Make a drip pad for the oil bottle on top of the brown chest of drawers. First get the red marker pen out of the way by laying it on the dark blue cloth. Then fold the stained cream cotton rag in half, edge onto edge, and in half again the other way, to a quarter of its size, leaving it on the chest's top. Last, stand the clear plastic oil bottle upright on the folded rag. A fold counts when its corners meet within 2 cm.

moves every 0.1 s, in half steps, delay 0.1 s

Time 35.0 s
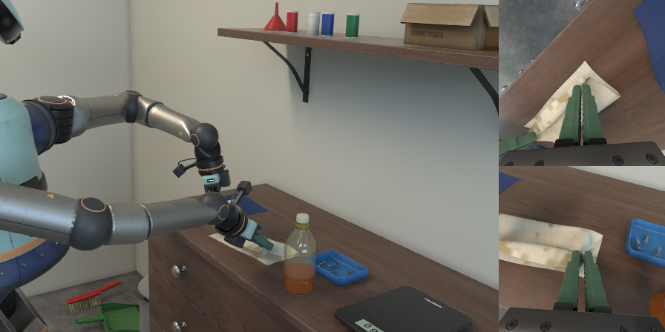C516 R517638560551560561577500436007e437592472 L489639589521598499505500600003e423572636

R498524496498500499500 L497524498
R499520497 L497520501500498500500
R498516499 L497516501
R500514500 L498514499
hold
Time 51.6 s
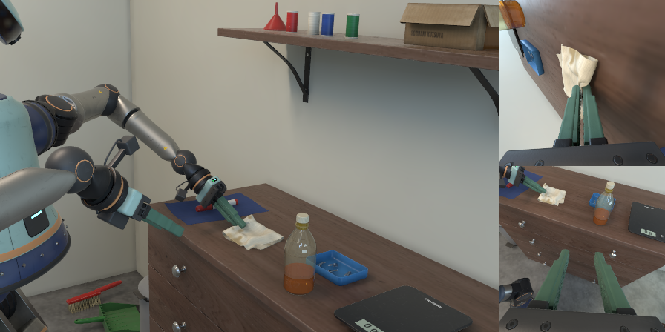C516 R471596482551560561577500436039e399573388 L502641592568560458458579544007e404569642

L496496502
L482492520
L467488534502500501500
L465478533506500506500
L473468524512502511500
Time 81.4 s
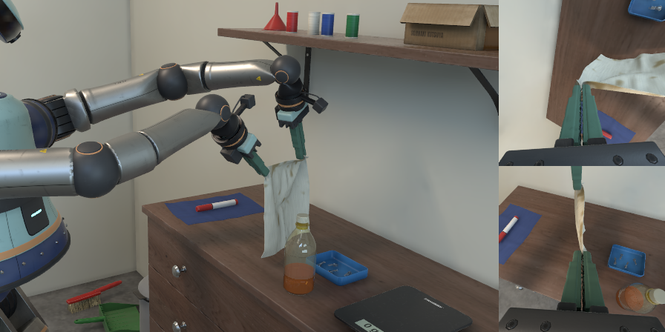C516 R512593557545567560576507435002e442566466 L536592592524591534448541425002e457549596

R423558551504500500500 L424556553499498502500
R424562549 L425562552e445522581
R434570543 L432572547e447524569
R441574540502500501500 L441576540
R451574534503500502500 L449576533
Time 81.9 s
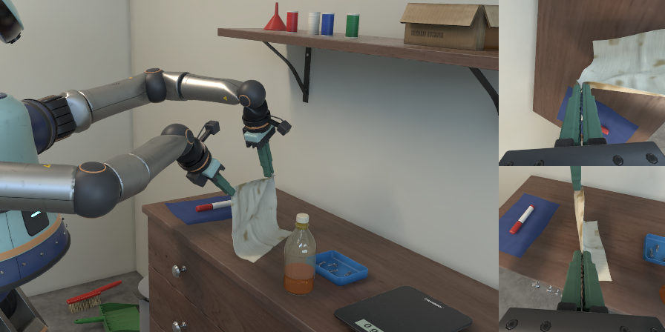C516 R493610570545565561576508435002e442575466 L517609605524591534449541425002e443555621

R459574527 L458574529
R469564519502498501500 L469564522
R476554514502498501500 L478554515
R489532507 L489532507
hold
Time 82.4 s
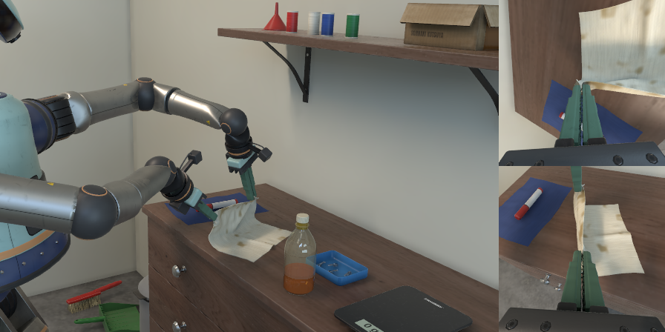C516 R484628576544564563576511436002e439586469 L508627611523591533448540425002e434562630

L499500502
hold
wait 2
R515508490507508508500 L513510493499500502500
R528516483514518520500 L526518487495502504500
R534520480517520523500 L532522484495502504500
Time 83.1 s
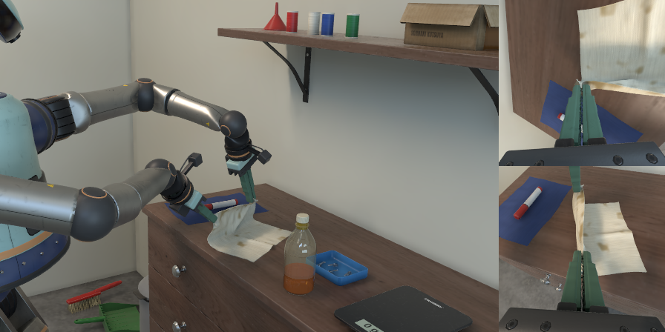C516 R486629575544564563572517433002e439588468 L509628611522592532448539424002e436563628

R531518481518520521500 L529520484494502503500
R530516483518522521500 L527518485494502503500
R530516483517522523500 L528516486494502503500
R529514482517520523500 L528516486494502503500
R529512482517520523500 L527516485493502505500
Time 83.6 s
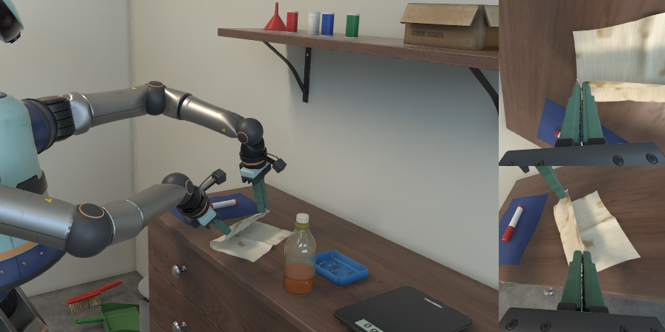C516 R494633571542563565554540426002e438593467 L517633607519594527445533423002e442564623

R530514483515522522500 L527514485493500505500
R531514481515522522500 L528514483494500503500
R533514478518520521500 L530516483494502503500
R536516477518520521500 L531518481495502504500
R535516478514520520500 L530516483495502504500
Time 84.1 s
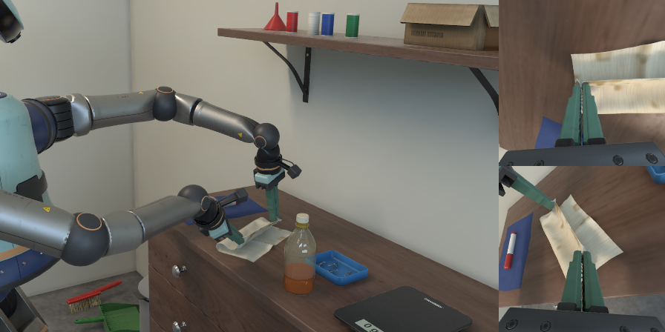C516 R502637566541562567529561426002e436597467 L524638602515597520442525422002e449566615

R528512483511516518500 L526514487496502502500
R516506488507510511500 L516508493
hold
hold
hold
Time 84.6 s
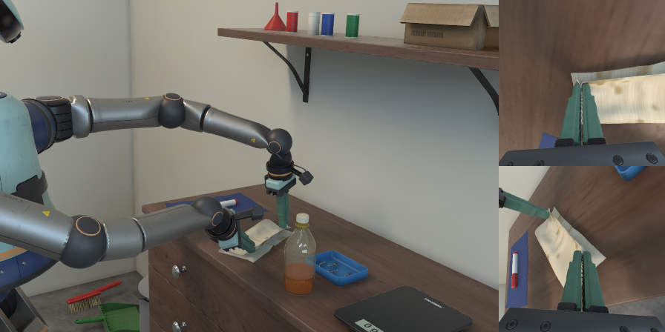C516 R508640562541561568511570430002e435598469 L530640599513598517441521422002e454569608

R501502498 L502502501489500499500
R503504499 L504506500477502496500
R503504499 L504510500472502496500
R503504499 L503510499472502496500
R501504498 L504508498474502497500
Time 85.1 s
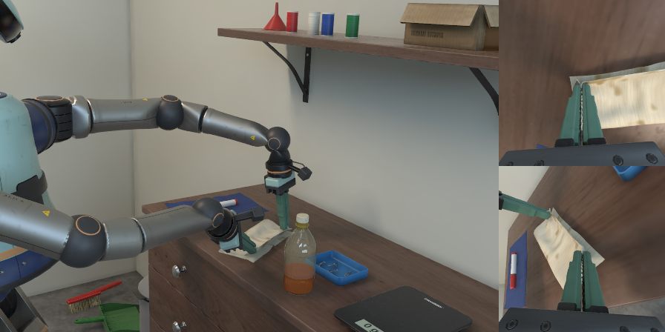C516 R509641562541561567512570429002e435598469 L530642598514599501440510421002e452570610

R501504498 L504508500479500497500
R501506498 L502510501483500497500
R500508500 L502510501488500498500
hold
hold
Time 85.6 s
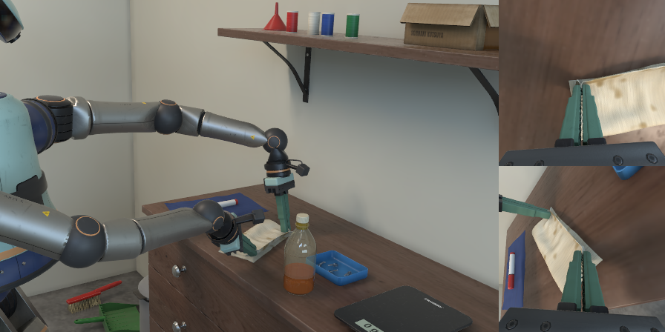C516 R509642562541561568512570429002e435599470 L531644598517597484439497421002e451574613

R501500498
hold
L499504502500500500526
L502504505
L506502506
L506500506
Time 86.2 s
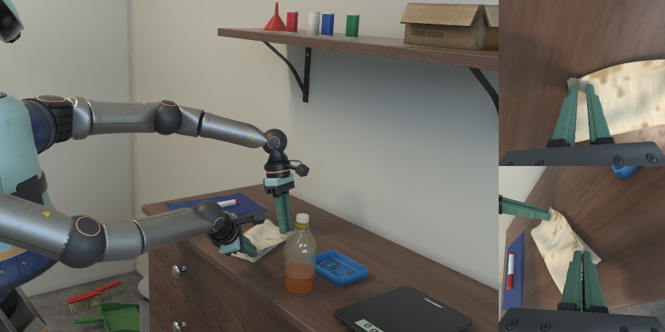C516 R509642561541561567512570429002e435599470 L531645599517597484439497421022e451574612

L506500506
L503500506
L502500504
hold
L502500501
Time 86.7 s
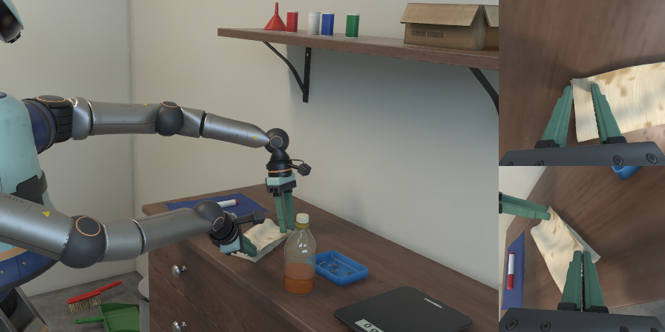C516 R509642561541561567512570429002e435599470 L532645600516597484439497421028e452575611

hold
hold
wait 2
R499496497
R498492495
hold
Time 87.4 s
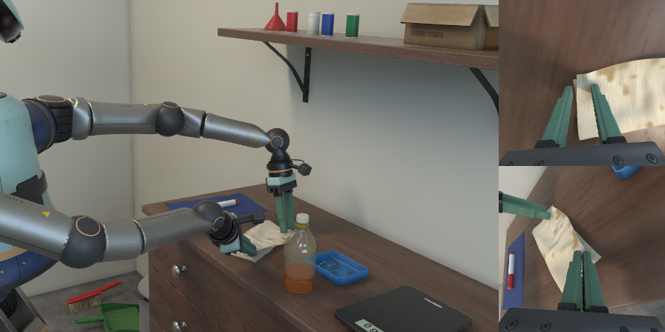C516 R509642561541561567512570429002e435599469 L532645600516597484439497421028e452575611

hold
hold
hold
R500500500500500500512
hold
hold
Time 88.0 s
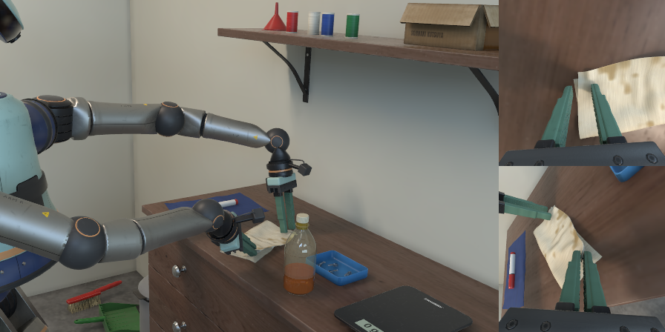C516 R509641561541561567512570429013e435599468 L532645600516597484439497421028e452575611

hold
R493494492 L498488499
R483482472 L492462498
R479474460497496494500 L487448495501500503500
R482476467490488485500 L483462490506500506500
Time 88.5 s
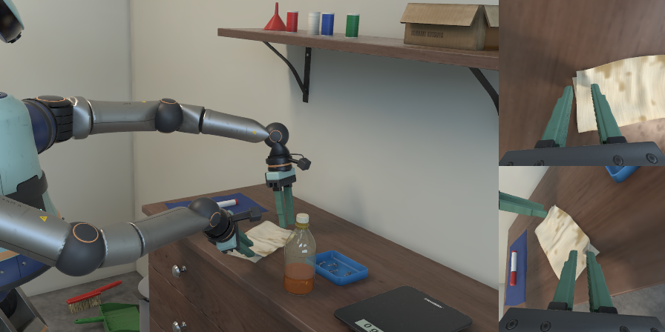C516 R506638556542561567514569429014e436599460 L531638600516597485439497421028e450571614

R489480475485484478500e509484459 L479478484507500508500
R492480477484482475500 L480482479507500508500e501480503
R492480477484482475500 L478484478507502508500
R492478477483482477500 L477486476507502508500
R492480477483482477500 L476488477507500508500
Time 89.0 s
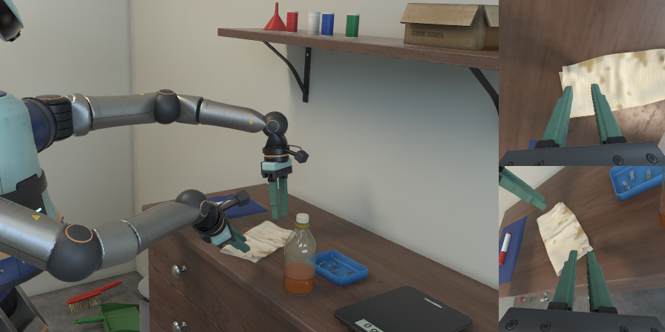C516 R504633550545561565537554424014e438595452 L526633595509599491439498421028e450567614

R493478475486482476500 L476488477507500508500
R492480473486482476500 L478490478508500507500
R494476469484482475500 L480492479504500505500
R494474469483484477500 L479496484502500504500
R495474468483484477500 L481496485502500504500
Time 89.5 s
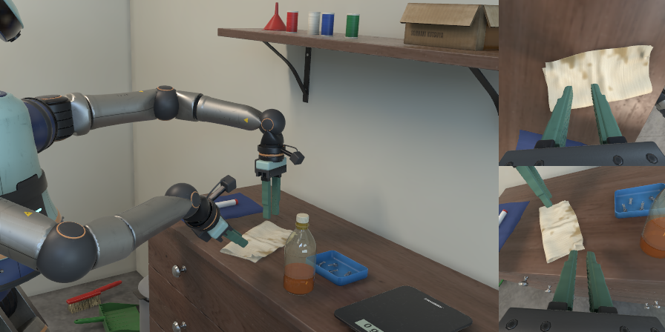C516 R502626542548560564560531426014e438591442 L520630589504600496439500421028e450565614

R496476466484482475500 L482496483504500505500
R497476464486482476500 L482496483
R495478468485484478500 L481496485502500504500
R497480473488486481500 L484498488502500504500
R499486481491490488500 L489500491
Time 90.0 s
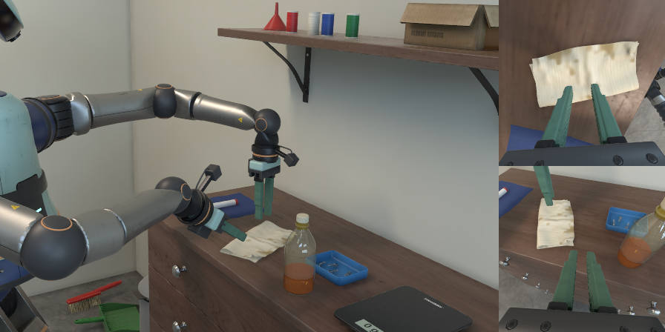C516 R501620533552558563575505434014e437585432 L514629585501600500439500420028e449564615

hold
R499500497498498499500
hold
hold
R509512526500498500486 L519506506495498493484
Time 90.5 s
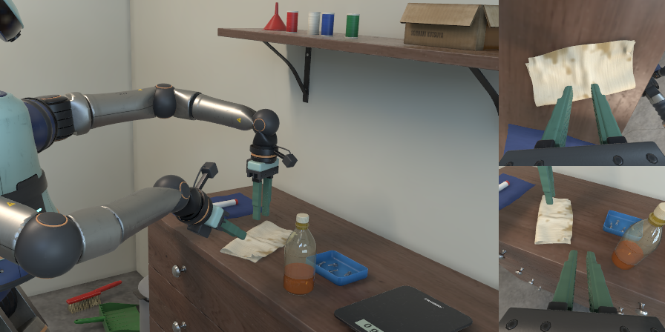C516 R501618531552558563578500437014e437582430 L514629584500600500439500421028e449564615

R517524551500496500500 L541512514489494482500
R521534565500496500500 L552518518485492478500
R523534566500494500500 L555516520483492477500
R523534566500494500500 L556516518484492475500
R523534566498494499500 L555518520484492475500
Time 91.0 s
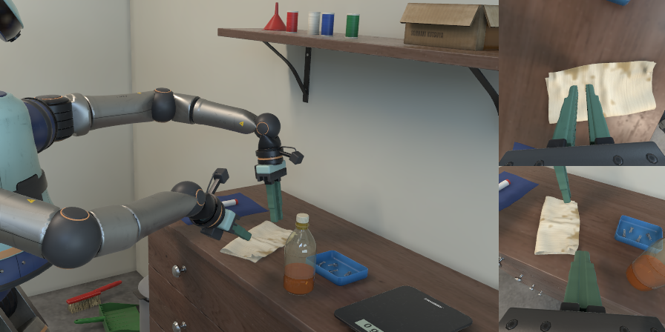C516 R506626546549558566580500440000e440585443 L525633588517598489444500417012e447567617

R521538565 L551522520484492475500
R521538556500496500500 L546524519487492479500
R515542538 L534530517492494486500
R510542519 L518534513
R505534507 L508528507
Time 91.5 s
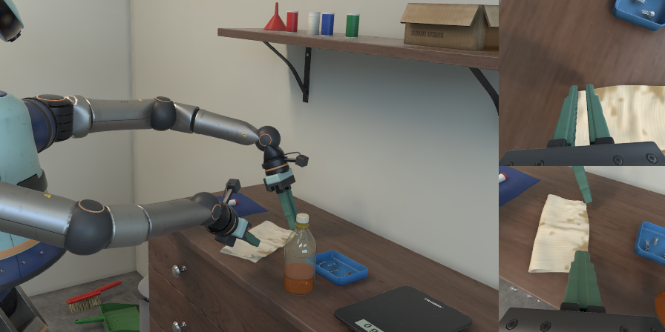C516 R510637560546558567583500444000e439590463 L537640593534592479449500414012e446573618

R503522502 L503518502
R500520500 L500514500
R500518500 L500510500
R500512500 L499506502
hold
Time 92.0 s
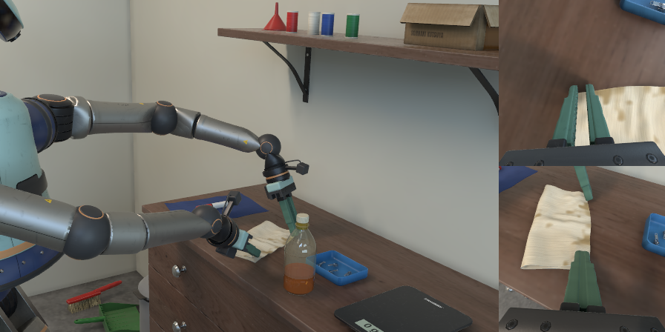C516 R511643560546558567582500443000e437593467 L538644593535592479449500414012e447575617

L498502499
hold
L500500500
hold
R502502501 L500502500
L500504500
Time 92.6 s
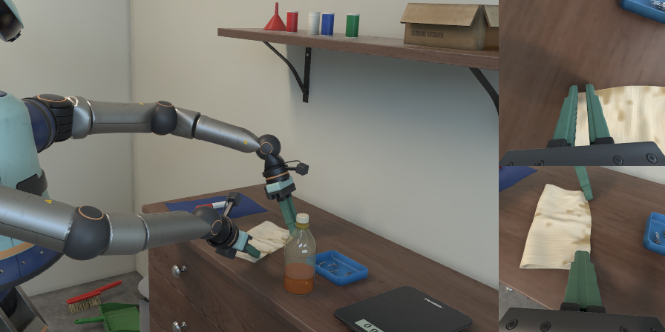C516 R511643560546558567582500443000e437594467 L537645593534592479449500414012e447575617

R501504503
L500504500
L501506503
R500502500 L503504506
L505504507
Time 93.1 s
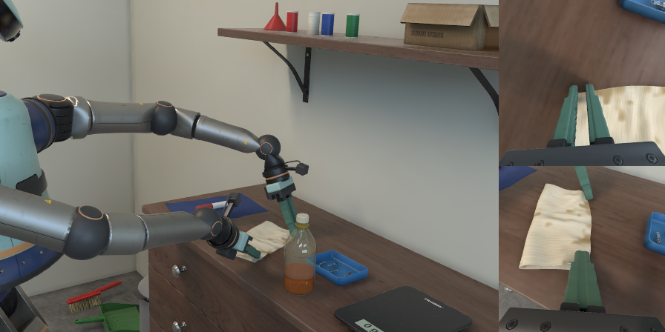C516 R511644561546558567582500443000e437594468 L538645593535591479449500414012e447575617

R499504497 L507504508
L504504509
R499504497 L504504509
hold
hold
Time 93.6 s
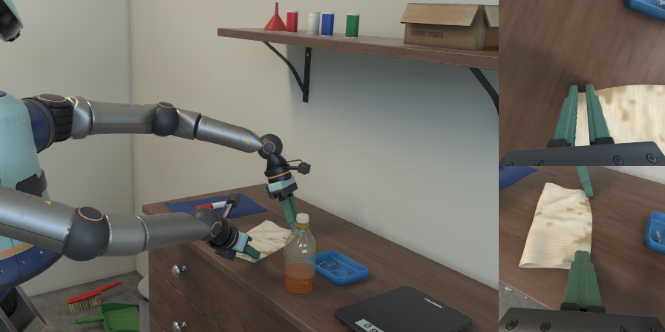C516 R511644560546558567582500443000e437594467 L539645595535591479449500414012e448576616

hold
R493484484 L493478496502500504500
R484462471 L483454490505500507500
R479446456500502500500 L462448478509500517500
R478446446500504500500 L439460470514500524500
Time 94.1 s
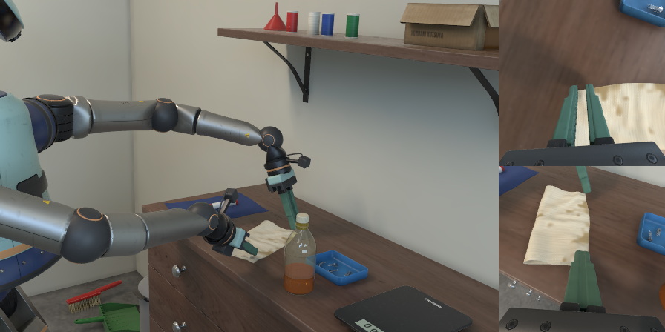C516 R508637555547558567582500443000e439591457 L535637593529594483449500414012e447571617

R481446441500506500500 L434470467517500528500
R481444441500506500500 L435476468517500528500
R484442443500506500500 L443484470513500526500
R488444445501506503500 L455492474511500522500
R490448453501504503500 L464496478510502519500
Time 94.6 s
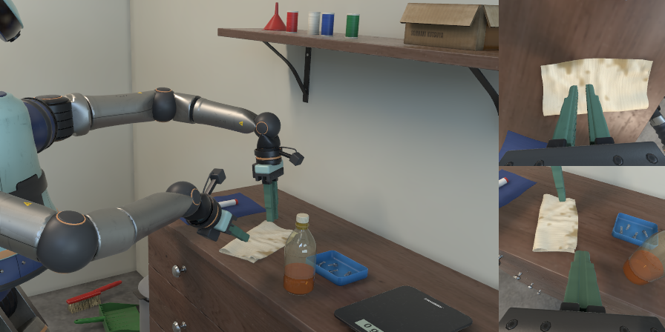C516 R504623540551558564579499438000e439586441 L520632586508600495450500414012e448566616

R493460464500502500500 L473498483508502514500
R497478480 L483500490505500507500
hold
hold
hold
L501526498497502501528
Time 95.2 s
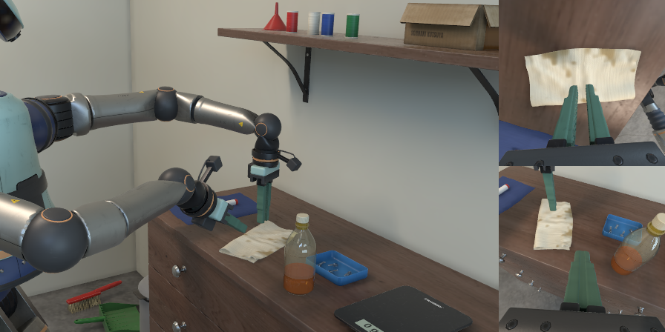C516 R502616533551558563578500437000e438582432 L515631583500600501449501414012e450565614

L500550496
L500552496
L502538497500502500500
L501530498
L500526500
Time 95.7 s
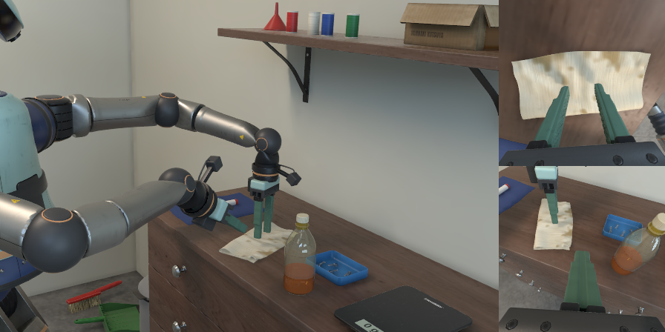C516 R502616533551558563578500437000e438582432 L515641582499600500448499415040e451569613

L499516502
L500504500
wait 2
L500500500
L500504500
L500506500
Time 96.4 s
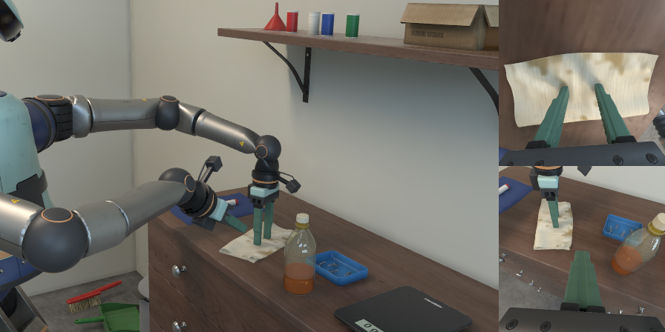C516 R502616533551558563578500437000e438582432 L515645582499600500448499415040e451571612

L500506500
L500508500
hold
L500508500500500500500
hold
hold
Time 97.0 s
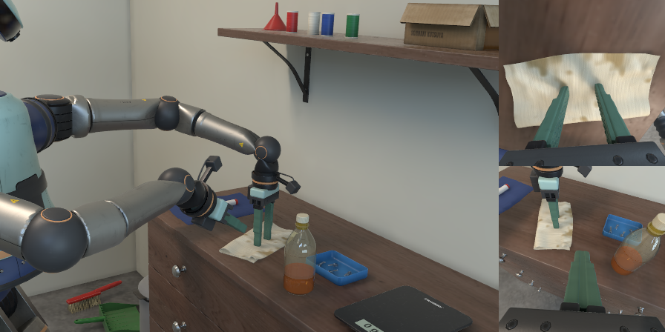C516 R502616533551558563578500437000e438582432 L515645582500600500448500415040e451571612

L497506501499500502490
L496506502499500502490
R500500500 L496506502499500502490
L495506502499500502490
L495506502500500500490
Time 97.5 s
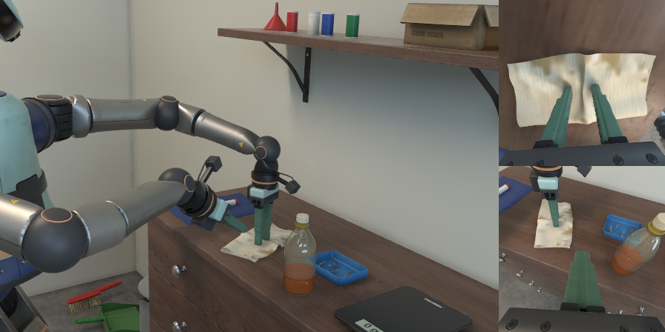C516 R502616533551558563578500437000e438582432 L515645583500600500448500415025e451571612

L495506502500500500490
L496506502499500502490
L496506502499500502494
L496506502499500502495
hold
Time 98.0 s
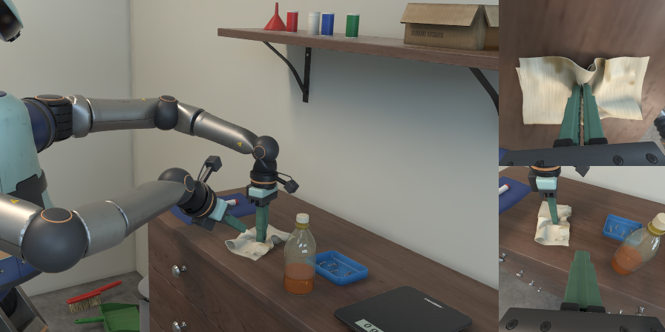C516 R502616533551558563578500437000e438582432 L514645583500600499447500415003e450571613

hold
L500480500502504501500
L501452498502508501500
L505430496500512500500
L505428496497514501500
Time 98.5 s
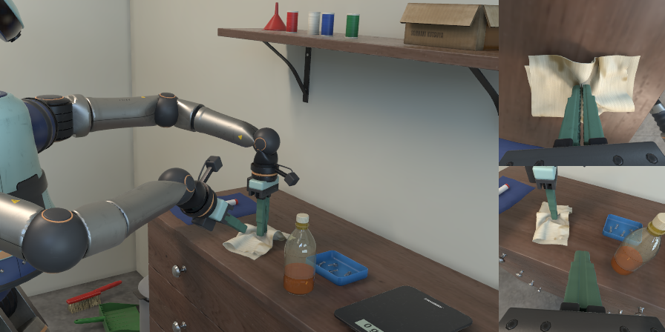C516 R502616533551558563578500437000e438582432 L514638583500600500444500417003e450569614

L509436496497516501500
L512448495500520500500
L510466494500528500500
L507482495500532500500
L506490497500534500500
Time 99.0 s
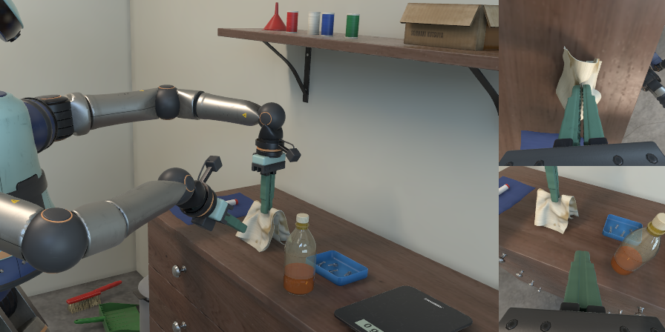C516 R502616533551558563578500437000e438582432 L517625582500600499428499430003e451564612

L506492497500536500500
L506490497500536500500
L508490498500536500500
L508492498500536500500
L506494497498536499500
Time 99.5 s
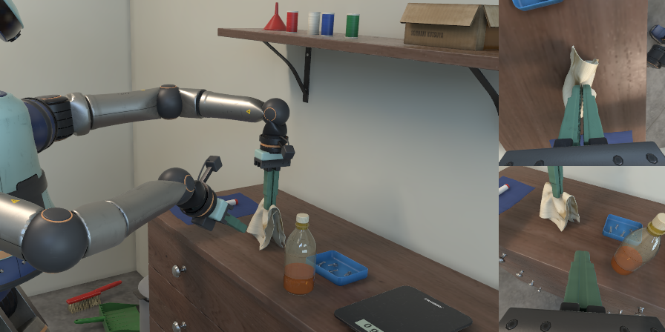C516 R502616533551558563578500437000e438582432 L519622581499600500408499461003e453563609

L509492496498536499500
L509492496500534500500
L509492496501534498500
L508492498501536498500
L509492496500536500500
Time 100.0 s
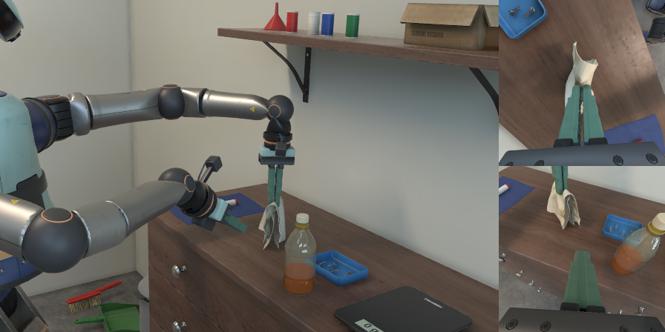C516 R502616533551558563578500437000e438582432 L521620580499600500400499494003e455563607

L509492496500536500500
L509494496498536499500
L509492496498536499500
L508492498500536500500
L508492498500534500500
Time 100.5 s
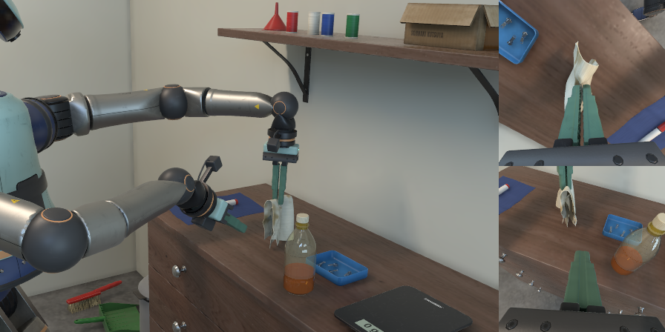C516 R502616533551558563578500437000e438582432 L524617579499600500404499528003e457562603

L509494496500532500500
L507494495500530500500
L505494498500524500500
L504496500501518498500
L503498499501510498500
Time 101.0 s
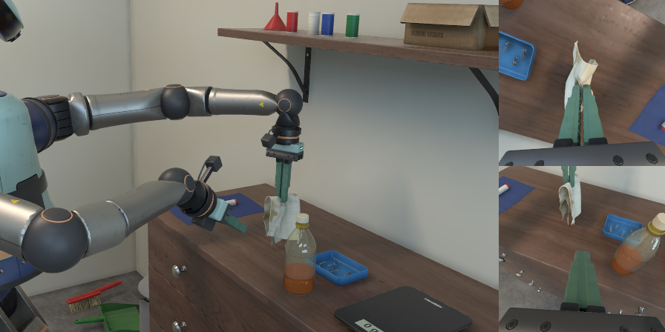C516 R502616533551558563578500437000e438582432 L525616578499600500413499550003e458562600

hold
hold
hold
hold
hold
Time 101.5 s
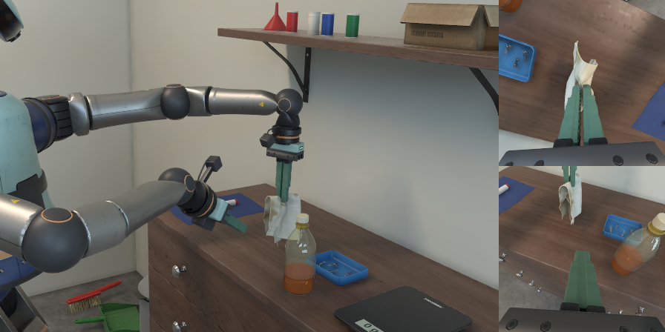C516 R502616533551558563578500437000e438582432 L526616578499600500415499552003e458561600

hold
hold
hold
L504502498491500488500
L506504497483500474500
L505504498479500468500
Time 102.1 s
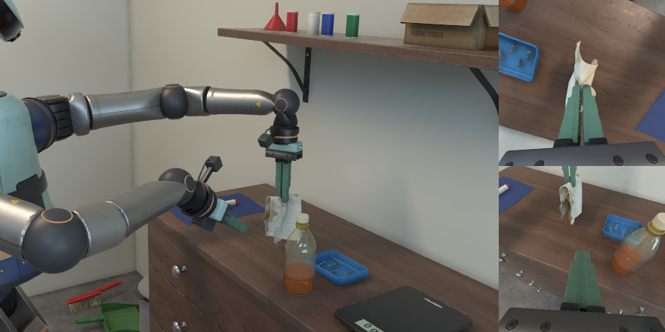C516 R502616533551558563578500437000e438582432 L526616578506600496415507552003e457562603

L503506499479500468500
L492510507479498468500
L476518518481498469500
L455526532480500466500
L436536540479500468500
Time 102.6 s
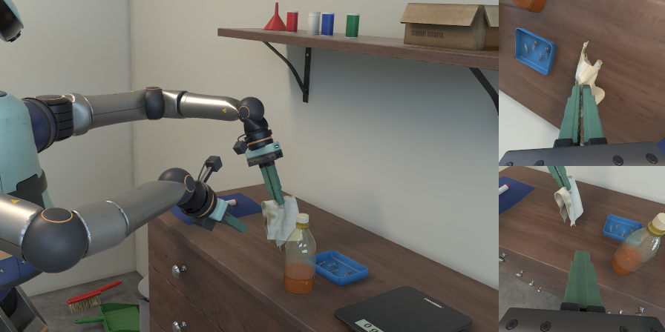C516 R502616533551558563578500437000e438582432 L523620580536591478423542547003e440567624

L427544544481500469500
L427550544481500469500
L430554543481500469500e385496536
L438552541482500471500e407494523
Re502494501 L453546531487500479500e439496511
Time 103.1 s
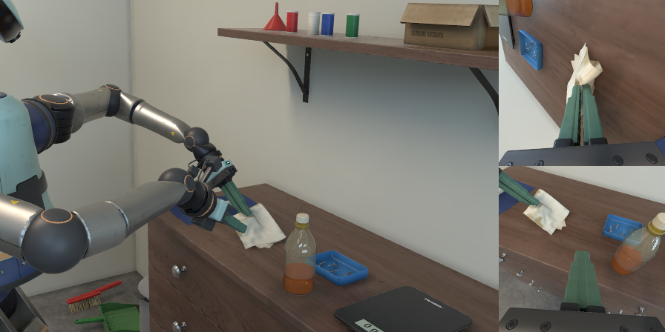C516 R502616533551558563578500437000e438582432 L503633591560571463440571537003e407569642

L466540524491500483500
L484522512
L494512506
L500502500
hold
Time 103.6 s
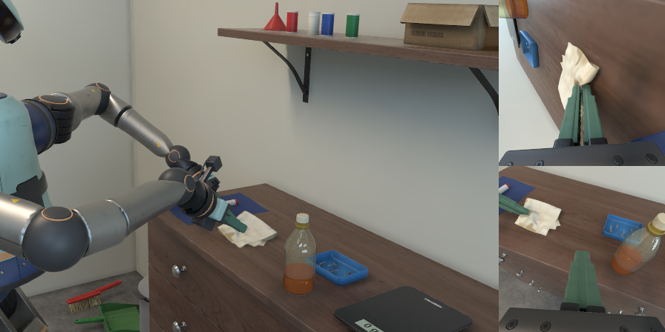C516 R502616533551558563578500437000e438581432 L497640596566562459447578533003e398569643

hold
L500498500500500500517
L497494501
L482478508502500501500
L467464514504502505500
L474462506511508513500
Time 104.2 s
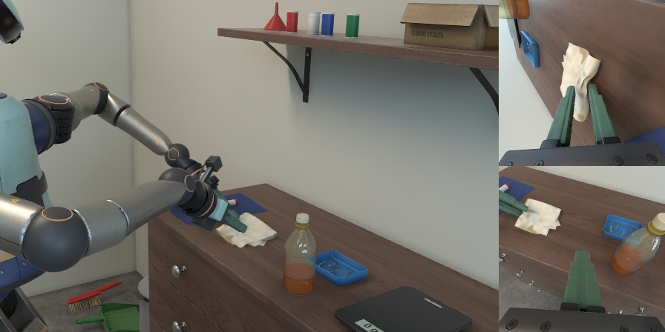C516 R502616533551558563578500437000e438581432 L496638596566563459447578533020e395568643

L490468494518512521500
L498472487522512526500
L501476482522512526500
L507482476522514526500
L509490475524512527500
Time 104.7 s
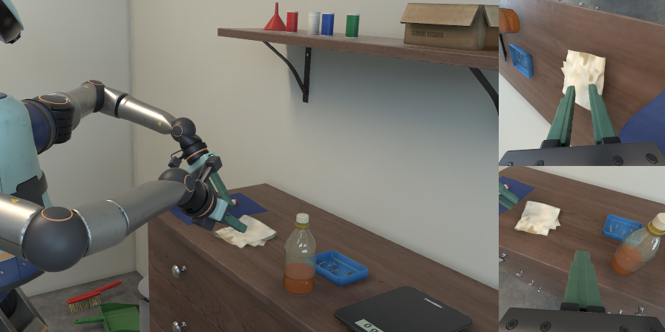C516 R502616533551558563578500437000e438581432 L492629595549580466437560550020e397567643

L510498471524512527500
L510504471522512526500
L513510468522514526500
L515512465522514526500
L513514464522512526500
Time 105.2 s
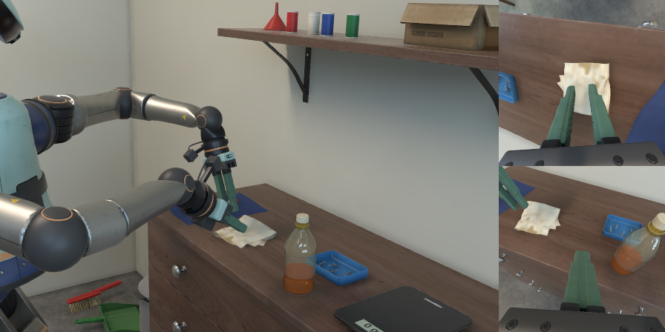C516 R502616533551558563578500437000e438581432 L495629588524595481433531568020e420570638

L515514465525512525500
L512512470522512522500
L510510474515510518500e556496454
L506506485508504509500
hold
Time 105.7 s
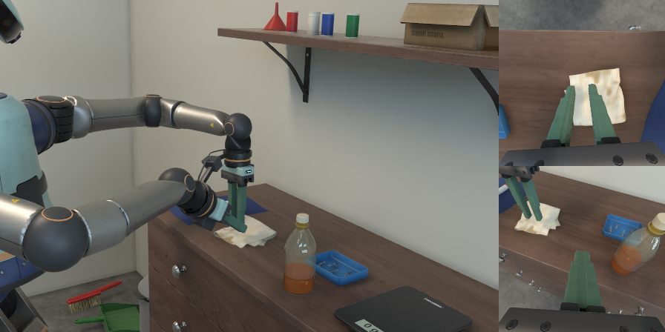C516 R502616533551558563578500437000e438581432 L499632579501600499437502578020e441572624

hold
hold
L504514505507496492510
L509526508512492486500
L509532508516488484500
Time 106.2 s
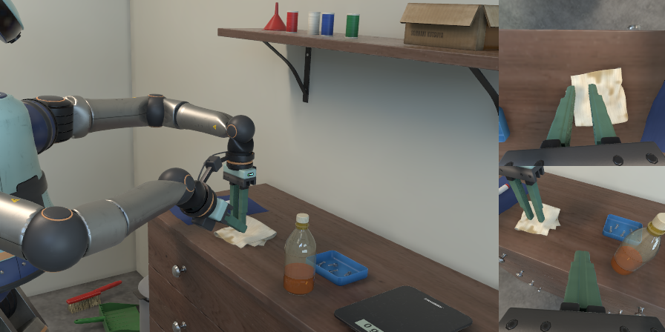C516 R502616533551558563578500437000e438581432 L500634579504600503436500577026e442572623

L509532508515488481500
L508530507512492486500
L504526505507496492500
L502526501
L499524502
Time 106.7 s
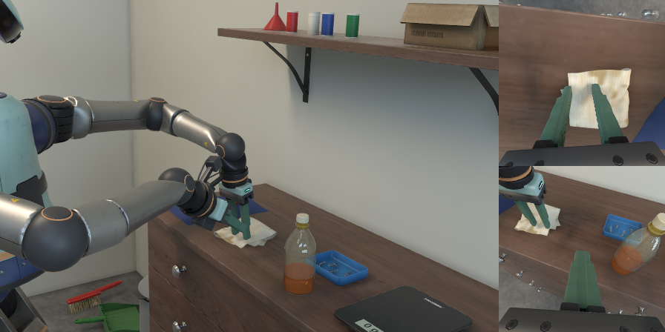C516 R502616533551558563578500437000e438581432 L502642581515598514430500572030e442575622

L499516502
hold
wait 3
L502504501
L502506501
L500508500
